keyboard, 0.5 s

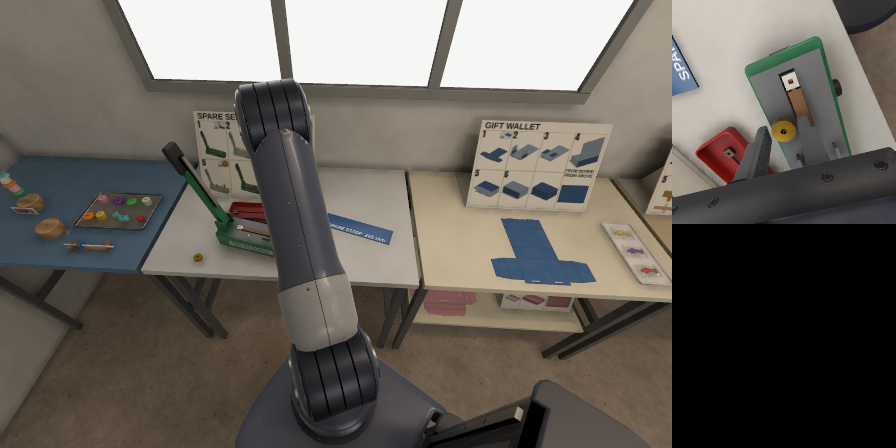R -150 718 579, 0 100 0, -35 0 -94, 32. Base. Camera 1551, 0 77 64, 100 0 0

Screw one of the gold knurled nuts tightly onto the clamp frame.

> q64
